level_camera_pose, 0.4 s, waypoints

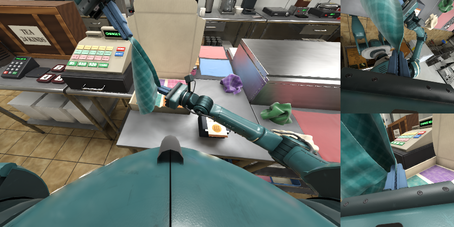R -56 319 391, -86 1 51, 51 0 86, 2. L -115 104 345, 53 75 -41, 84 -52 13, 2. Base. Head 0 52. Camera 496, 0 79 62, 100 0 0
R486580348414501551551500586002 L471526336553575459584448513002 B500500500 E500500

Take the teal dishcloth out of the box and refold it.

R486578345413506549549500587000 L470526335544579457587450498000 E499500
